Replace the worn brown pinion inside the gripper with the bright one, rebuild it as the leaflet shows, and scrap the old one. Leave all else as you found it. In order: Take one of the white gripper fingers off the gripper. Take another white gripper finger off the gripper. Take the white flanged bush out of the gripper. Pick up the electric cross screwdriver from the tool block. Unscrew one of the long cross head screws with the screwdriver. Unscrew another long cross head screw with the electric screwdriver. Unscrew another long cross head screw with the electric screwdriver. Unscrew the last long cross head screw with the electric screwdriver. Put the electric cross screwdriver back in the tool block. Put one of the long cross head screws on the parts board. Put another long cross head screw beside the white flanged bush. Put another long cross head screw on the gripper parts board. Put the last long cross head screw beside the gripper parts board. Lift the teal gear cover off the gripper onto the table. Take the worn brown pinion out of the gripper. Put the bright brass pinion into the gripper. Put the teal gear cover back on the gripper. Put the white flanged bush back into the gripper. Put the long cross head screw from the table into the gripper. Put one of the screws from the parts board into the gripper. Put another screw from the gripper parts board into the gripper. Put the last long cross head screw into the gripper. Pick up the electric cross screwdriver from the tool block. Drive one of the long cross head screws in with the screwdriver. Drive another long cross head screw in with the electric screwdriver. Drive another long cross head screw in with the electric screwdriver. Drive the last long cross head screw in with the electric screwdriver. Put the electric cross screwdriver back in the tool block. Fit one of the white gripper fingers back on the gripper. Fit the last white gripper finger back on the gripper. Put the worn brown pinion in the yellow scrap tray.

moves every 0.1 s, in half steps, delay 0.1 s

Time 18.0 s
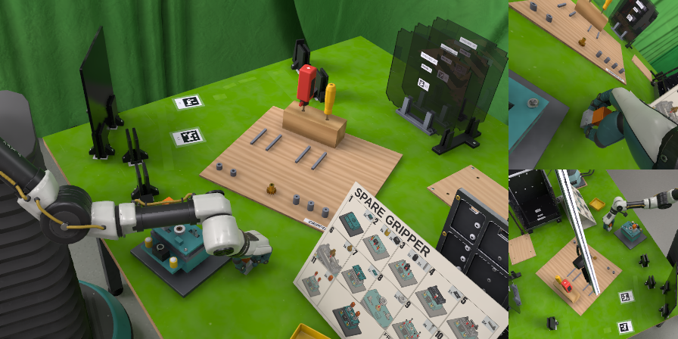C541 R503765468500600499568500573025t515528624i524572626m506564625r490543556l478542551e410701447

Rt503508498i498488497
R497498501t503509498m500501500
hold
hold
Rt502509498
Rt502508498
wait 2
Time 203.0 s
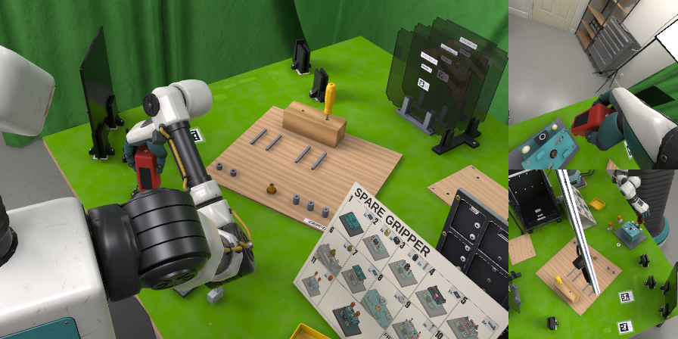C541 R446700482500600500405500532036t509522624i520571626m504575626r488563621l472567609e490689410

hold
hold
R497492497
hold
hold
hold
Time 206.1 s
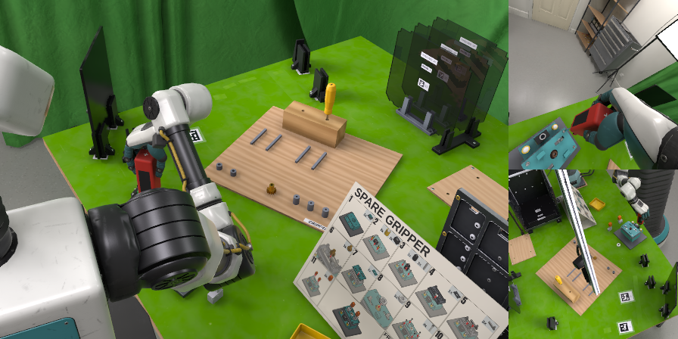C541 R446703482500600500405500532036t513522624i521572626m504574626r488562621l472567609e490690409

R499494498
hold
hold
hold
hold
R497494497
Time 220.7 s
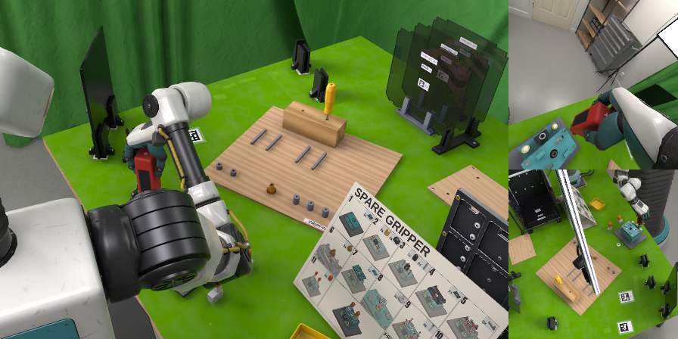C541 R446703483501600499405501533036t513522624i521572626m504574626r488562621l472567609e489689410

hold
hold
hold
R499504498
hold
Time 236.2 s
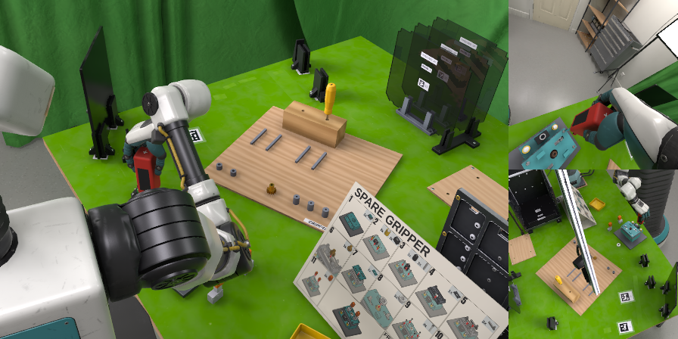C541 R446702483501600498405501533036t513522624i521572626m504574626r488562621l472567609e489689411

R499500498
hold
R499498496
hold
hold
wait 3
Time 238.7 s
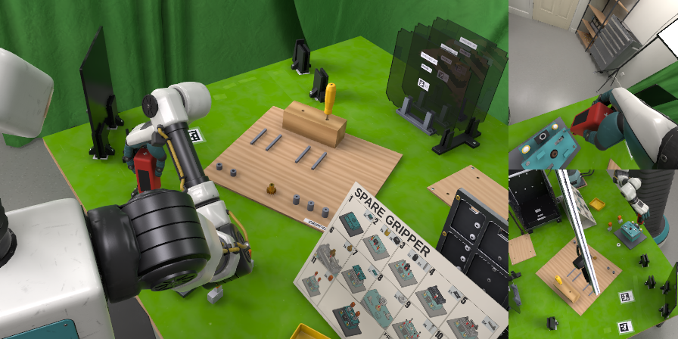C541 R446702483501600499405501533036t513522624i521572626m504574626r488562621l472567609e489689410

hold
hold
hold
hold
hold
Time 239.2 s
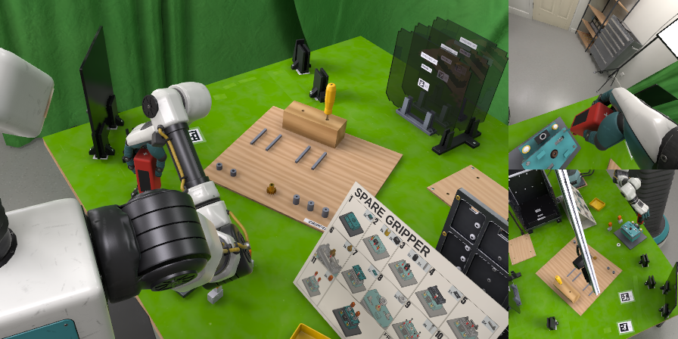C541 R446702483501600499405501533036t513522624i521572626m504574626r488562621l472567609e489689410

hold
hold
hold
hold
hold
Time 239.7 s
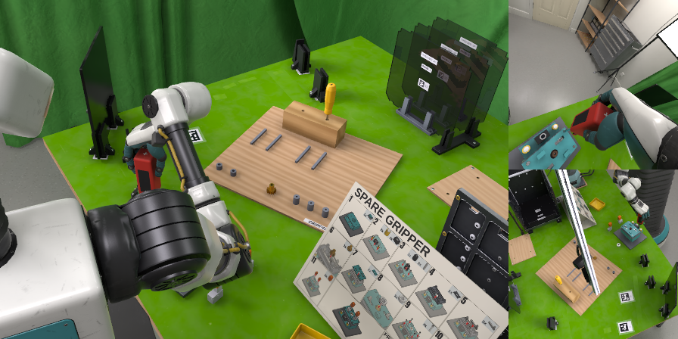C541 R446702483501600499405501533036t513522624i521572626m504574626r488562621l472567609e489689410

hold
hold
hold
hold
hold
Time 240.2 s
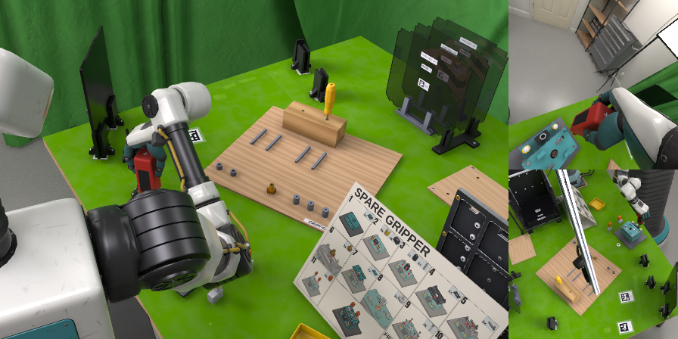C541 R446702483501600499405501533036t513522624i521572626m504574626r488562621l472567609e489689410

hold
hold
hold
hold
hold
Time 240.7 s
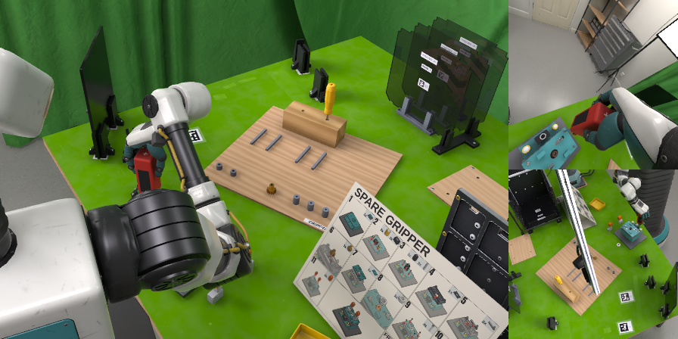C541 R446702483501600499405501533036t513522624i521572626m504574626r488562621l472567609e489689410

hold
hold
hold
hold
hold
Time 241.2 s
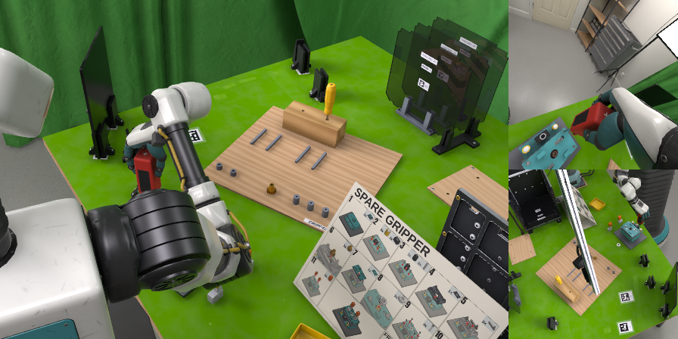C541 R446702483501600499405501533036t513522624i521572626m504574626r488562621l472567609e489689410

hold
hold
hold
hold
hold
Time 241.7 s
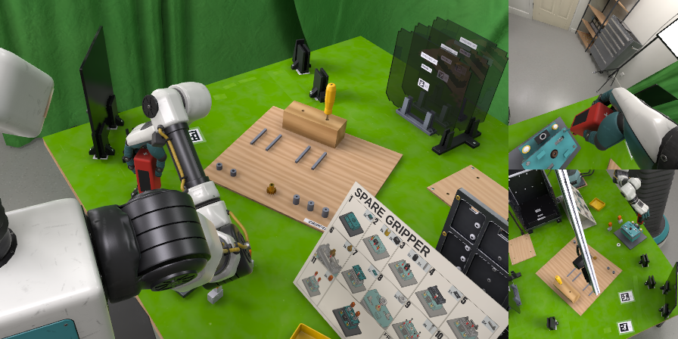C541 R446702483501600499405501533036t513522624i521572626m504574626r488562621l472567609e489689410

hold
hold
hold
hold
hold
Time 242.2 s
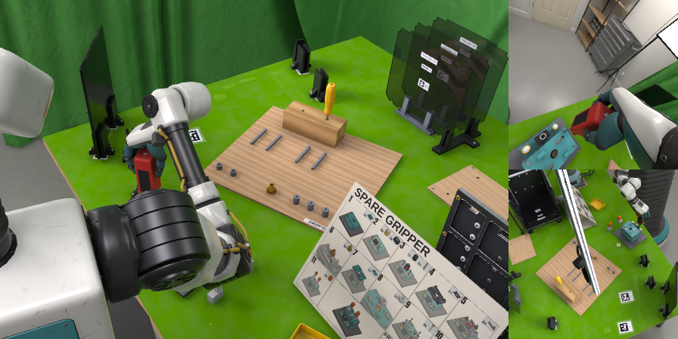C541 R446702483501600499405501533036t513522624i521572626m504574626r488562621l472567609e489689410

hold
hold
hold
hold
hold
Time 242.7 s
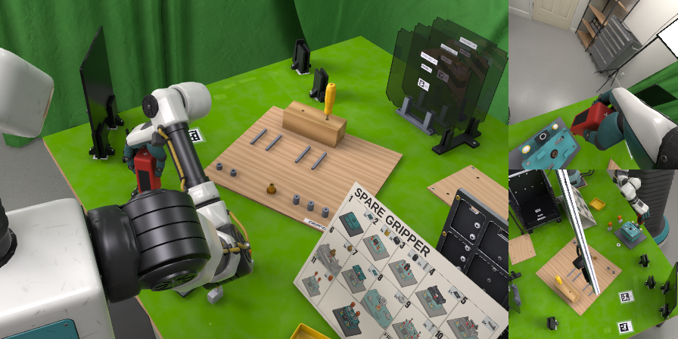C541 R446702483501600499405501533036t513522624i521572626m504574626r488562621l472567609e489689410

hold
hold
hold
hold
hold
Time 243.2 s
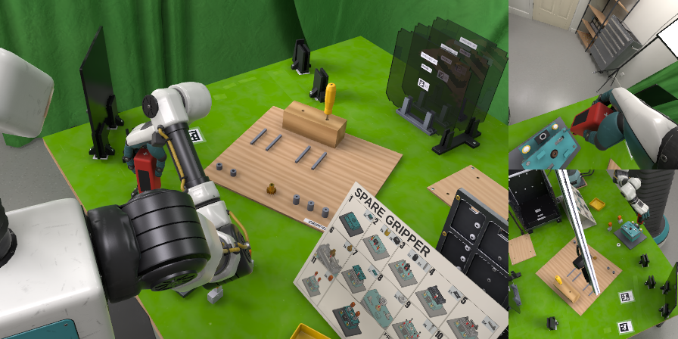C541 R446702483501600499405501533036t513522624i521572626m504574626r488562621l472567609e489689410

hold
hold
hold
R498496499500500500500
hold
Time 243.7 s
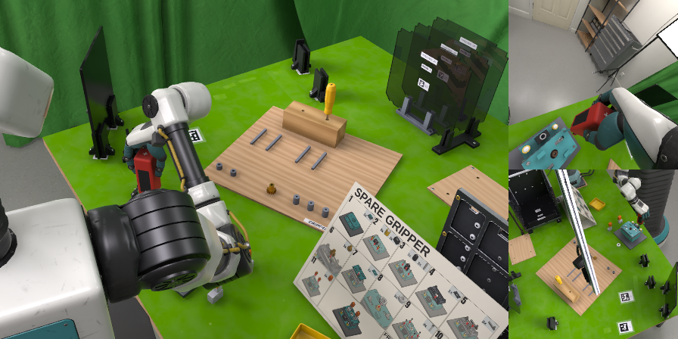C541 R446702483501600499405501533036t513522624i521572626m504574626r488562621l472567609e489689410

R498496501
hold
hold
R499492496
R499490496
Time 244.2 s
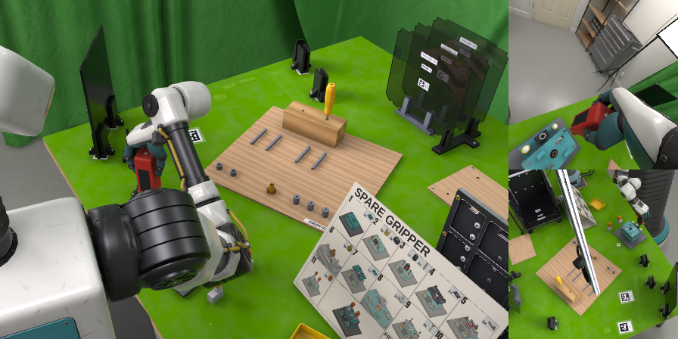C541 R446702483501600499405501533036t513522624i521572626m504574626r488562621l472567609e489689410

R499488498
R499488498
hold
hold
hold
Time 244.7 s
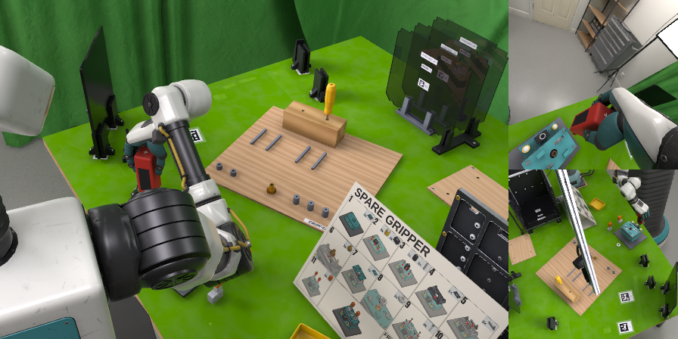C541 R446701483501600499405501533036t513522624i521572626m504574626r488562621l472567609e489689411

hold
hold
hold
hold
hold
hold
hold
hold
R497492497
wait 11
R501494496
hold
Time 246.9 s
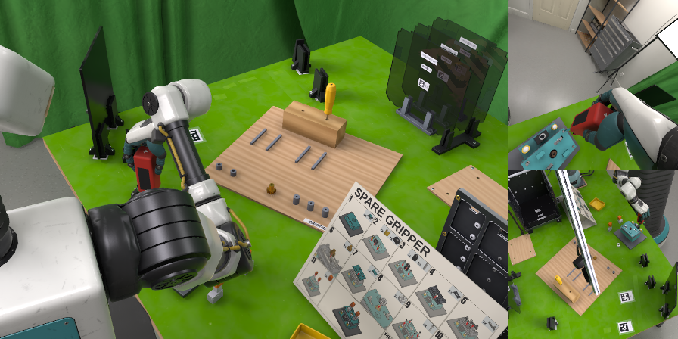C541 R446701483501600499405501533036t513522624i521572626m504574626r488562621l472567609e489689411

hold
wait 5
R498498499
hold
R499500496
R499498496
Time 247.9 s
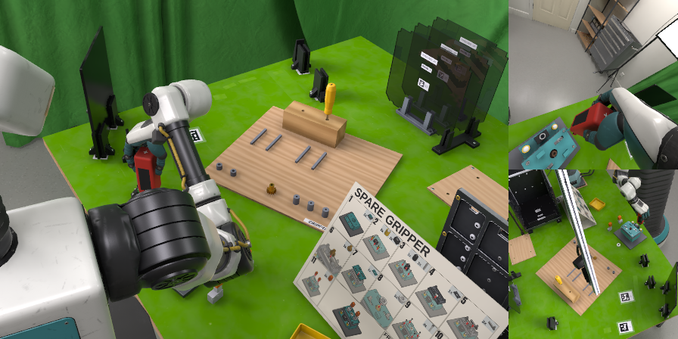C541 R446701483501600499405501533036t513522624i521572626m504574626r488562621l472567609e489689411

R499500496
hold
R499500496
hold
R499500496
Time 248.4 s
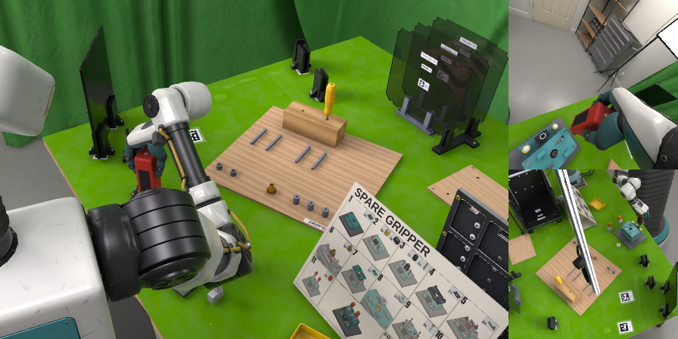C541 R446702483501600499405501533036t513522624i521572626m504574626r488562621l472567609e490689410

hold
hold
R499498498
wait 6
R498496499
hold
hold
hold
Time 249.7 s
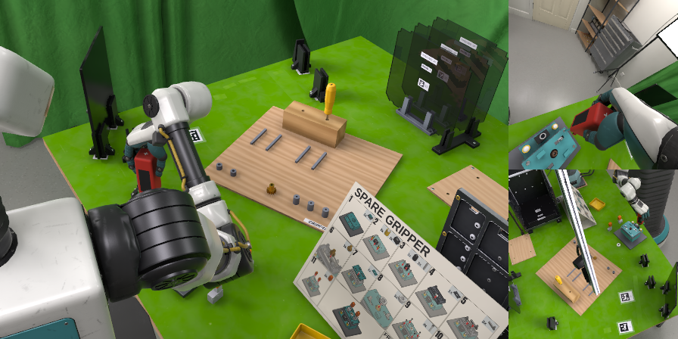C541 R446702483501600499405501533036t513522624i521572626m504574626r488562621l472567609e489689410

hold
R499500496
hold
R499502496
hold
R499504498
hold
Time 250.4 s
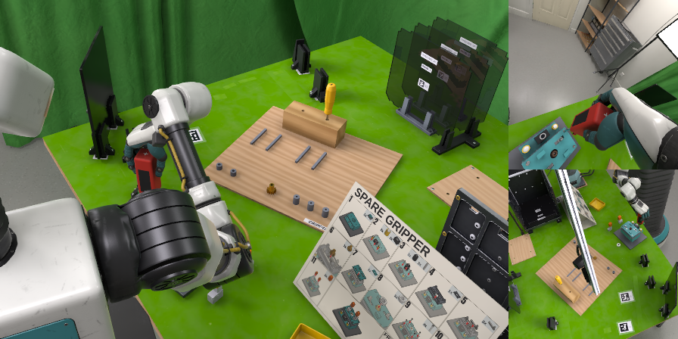C541 R446702483501600499405501533036t513522624i521572626m504574626r488562621l472567609e489689410

hold
hold
hold
hold
hold
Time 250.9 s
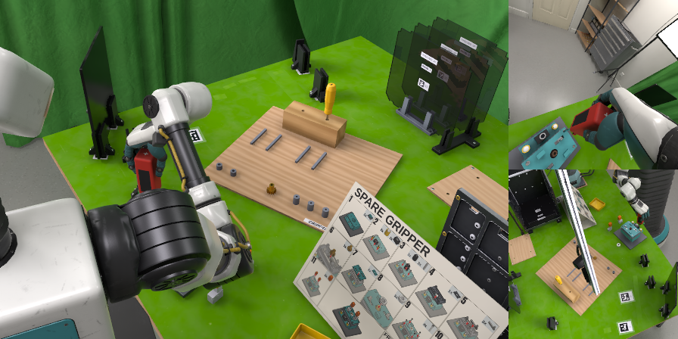C541 R446702483501600499405501533036t513522624i521572626m504574626r488562621l472567609e490689410

hold
hold
hold
hold
hold
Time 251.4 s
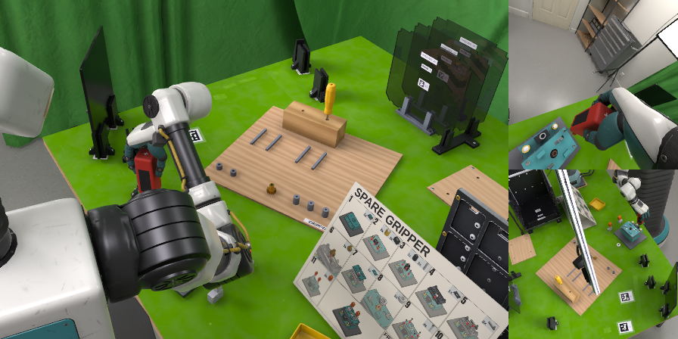C541 R446702483501600499405501533036t513522624i521572626m504574626r488562621l472567609e490689410

hold
hold
hold
hold
hold
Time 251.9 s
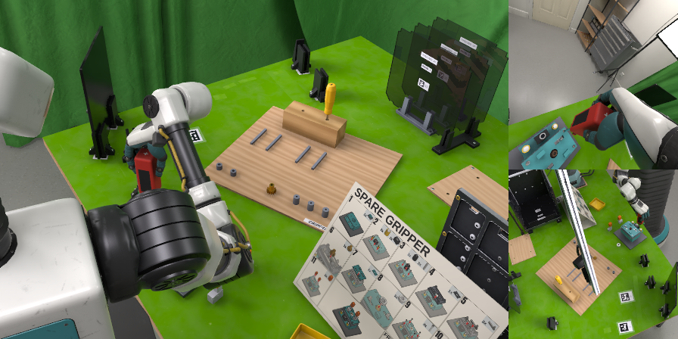C541 R446702483501600499405501533036t513522624i521572626m504574626r488562621l472567609e490689410

hold
hold
hold
hold
hold
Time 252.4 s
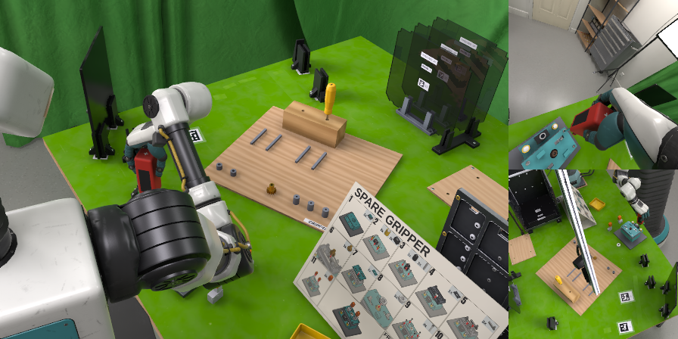C541 R446702483501600499405501533036t513522624i521572626m504574626r488562621l472567609e490689410

hold
hold
hold
hold
hold
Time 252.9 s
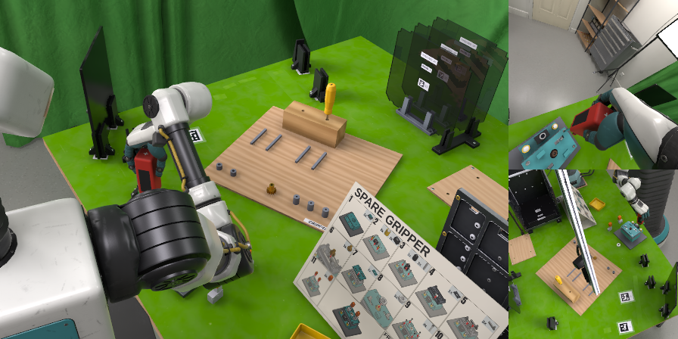C541 R446702483501600499405501533036t513522624i521572626m504574626r488562621l472567609e490689410

hold
hold
hold
hold
hold
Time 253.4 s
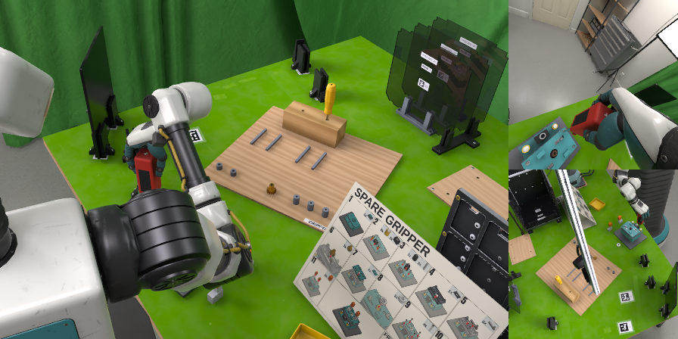C541 R446702483501600499405501533036t513522624i521572626m504574626r488562621l472567609e490689410

hold
hold
hold
hold
hold
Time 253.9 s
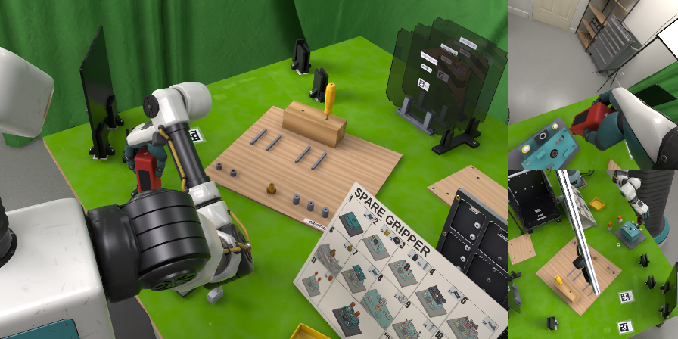C541 R446702483501600499405501533036t513522624i521572626m504574626r488562621l472567609e490689410

hold
hold
hold
hold
hold
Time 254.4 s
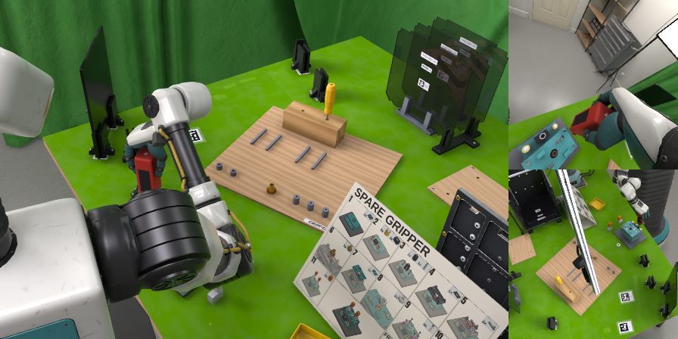C541 R446702483501600499405501533036t513522624i521572626m504574626r488562621l472567609e490689410

hold
hold
hold
hold
hold
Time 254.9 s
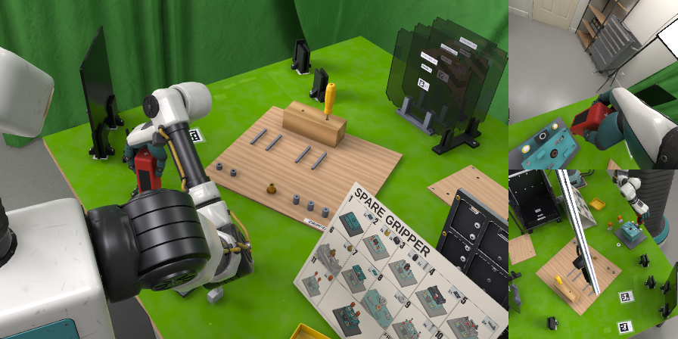C541 R446702483501600499405501533036t513522624i521572626m504574626r488562621l472567609e490689410

hold
hold
hold
hold
hold
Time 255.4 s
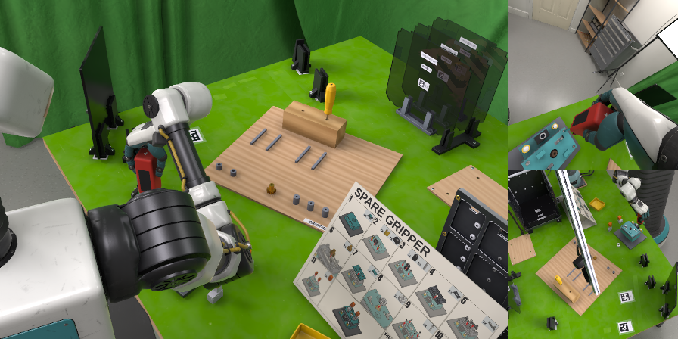C541 R446702483501600499405501533036t513522624i521572626m504574626r488562621l472567609e490689410

hold
hold
hold
hold
hold
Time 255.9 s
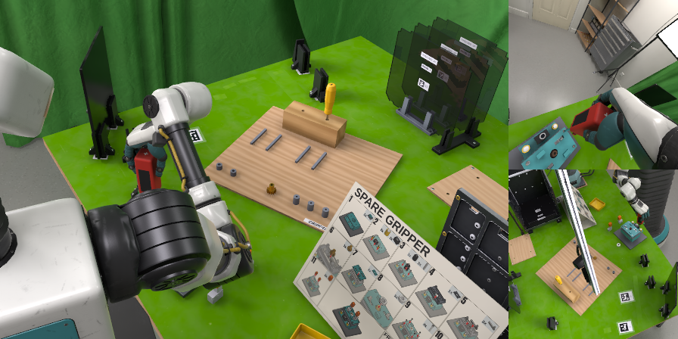C541 R446702483501600499405501533036t513522624i521572626m504574626r488562621l472567609e490689410

hold
hold
hold
hold
hold
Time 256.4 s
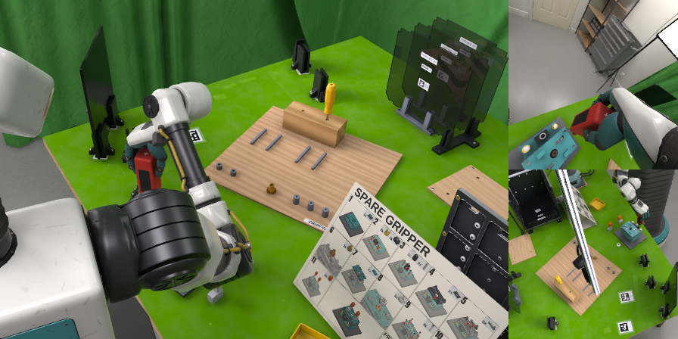C541 R446702483501600499405501533036t513522624i521572626m504574626r488562621l472567609e490689410

hold
hold
hold
hold
hold
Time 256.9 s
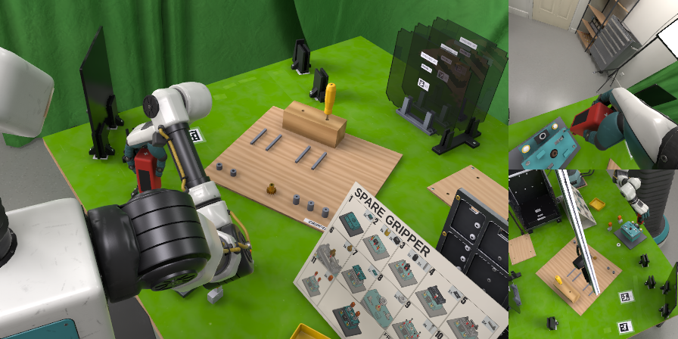C541 R446702483501600499405501533036t513522624i521572626m504574626r488562621l472567609e490689410

hold
hold
hold
hold
hold
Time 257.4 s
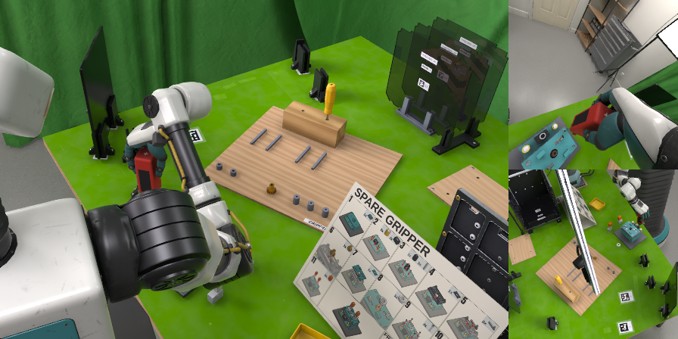C541 R446702483501600499405501533036t513522624i521572626m504574626r488562621l472567609e490689410

hold
hold
hold
hold
hold
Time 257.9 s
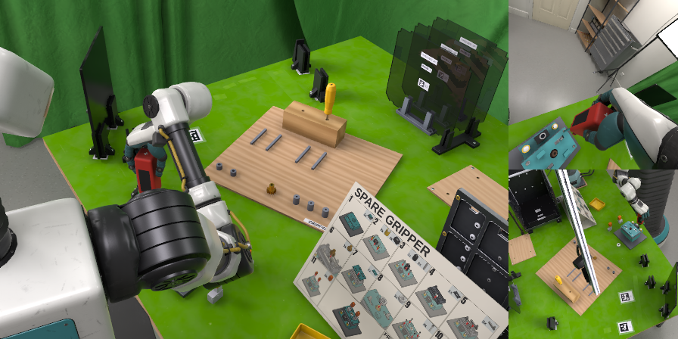C541 R446702483501600499405501533036t513522624i521572626m504574626r488562621l472567609e490689410

R499500496
R499492496
R498492499
R498492499
R498492499
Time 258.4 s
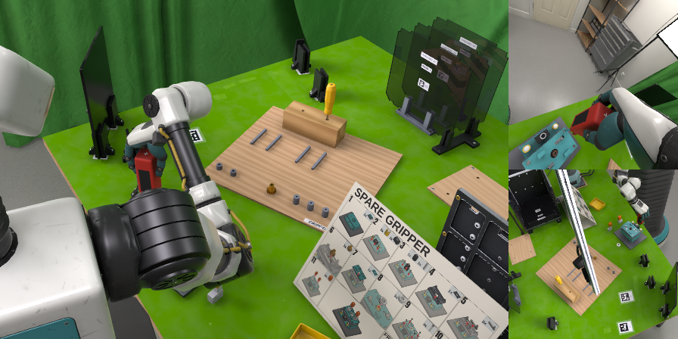C541 R446702483501600499405501533036t513522624i521572626m504574626r488562621l472567609e490689410

hold
R500492500
R500494500
hold
hold
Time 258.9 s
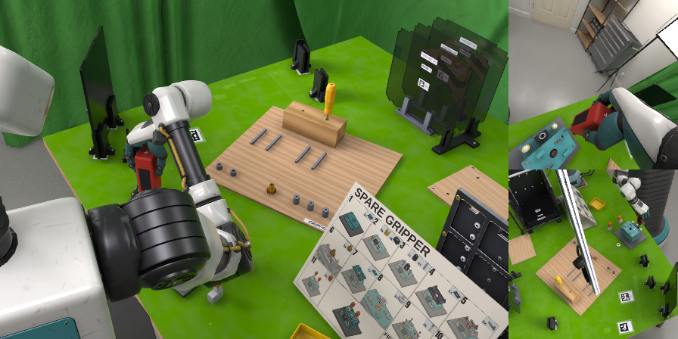C541 R446702483501600499405501533036t513522624i521572626m504574626r488562621l472567609e490689411

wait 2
R498496499
hold
R499498496
R499498496
R499500496
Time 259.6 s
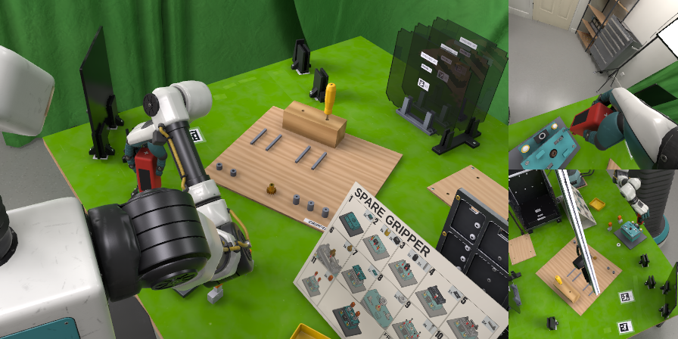C541 R446702483501600499405501533036t513522624i521572626m504574626r488562621l472567609e489689411

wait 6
R499498498
hold
hold
R497496497
hold
hold
R499492498
hold
hold
